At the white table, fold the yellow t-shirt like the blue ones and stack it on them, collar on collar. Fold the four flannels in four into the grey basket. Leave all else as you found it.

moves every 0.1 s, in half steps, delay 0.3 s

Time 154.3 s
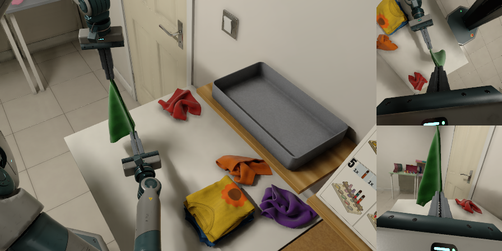C547 R448733458469503595595500531003e468718310 L434677471500600500401500485002e368596523

Re463536502
Re459540503
Re455544504
Re450546507
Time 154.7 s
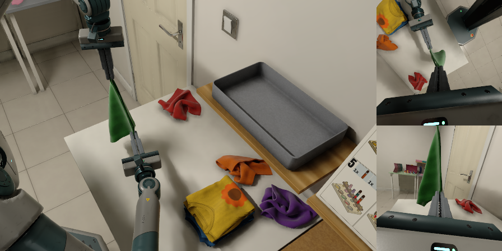C547 R448733458469503595595500531003e463723309 L434677471500600500401500485002e368596523

R497498497498500499500e466530505 L496498501499498498500
R498496492493500498500e495502497 L492500502497496497500
R497494488490498494500 L488502503495496497500
R500492484488498493500 L488504501491494496500
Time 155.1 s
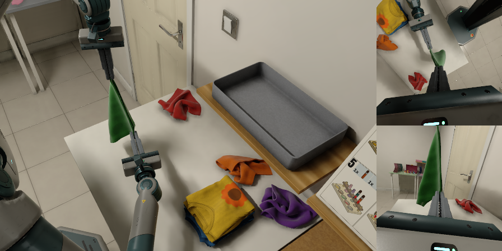C547 R448733458469503595595500531003e455730310 L434677471500600500401500485002e368596523

R499490482486496493500 L486504502491494496500
R501490479484496494500 L486506502489494497500e474512519
R501488479483496492500 L485506504489494497500e472514520
R500486475483496490500 L483508505488494495500
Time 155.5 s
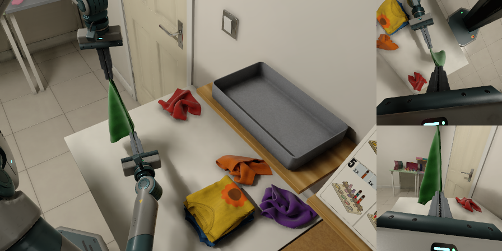C547 R448732456469510594595499532003e461725307 L432678471502600496402501482002e365597526

R499484473481494491500 L481508505488492495500
R499482473478494489500e556424491 L481510505486492495500
R499482471478494489500e550428495 L479512506486490495500
R499480471478494489500 L479514508486490493500
